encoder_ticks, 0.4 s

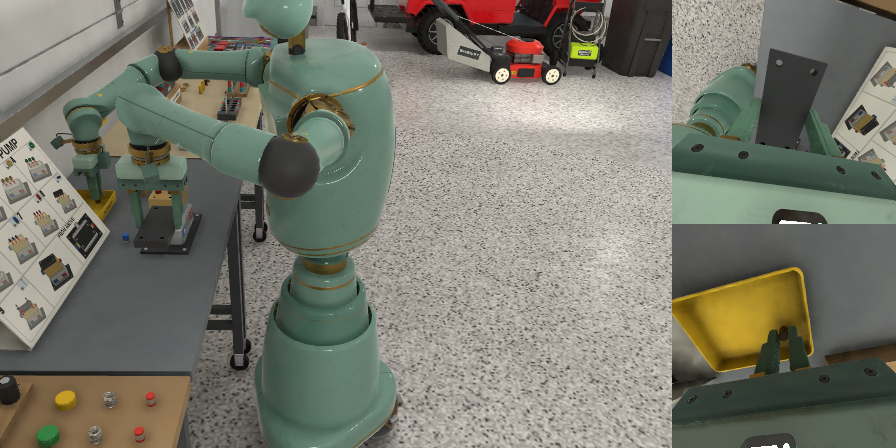R joints 100 26 -108 74 -110 87 34, 578 -170 886, 0 0 -100, -22 -98 0, 13. L joints 128 70 -107 122 -114 115 -89, 398 320 1053, 0 0 -100, 98 -21 0, 58. Torso joints 299. Base. Camera 331 1276 1567, -24 -84 -49, -97 25 4
3181,2345,824,2891,797,3043,2436,13,3505,2845,831,3439,747,3355,1037,58,299,0,0,2048

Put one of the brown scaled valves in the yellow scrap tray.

3177,2346,824,2891,796,3039,2437,0,3506,2845,831,3438,748,3356,1037,33,299,0,0,2048
